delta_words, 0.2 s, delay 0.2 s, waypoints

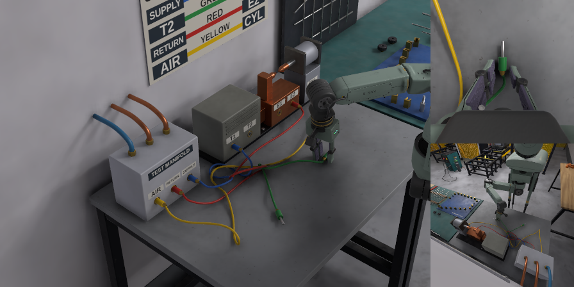R 284 1225 1559, 12 98 16, 81 0 -59, 29. Base. Camera 2048, -2 60 80, 100 4 0

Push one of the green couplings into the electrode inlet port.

R right 0 tipaway 0 close 29 B500500500
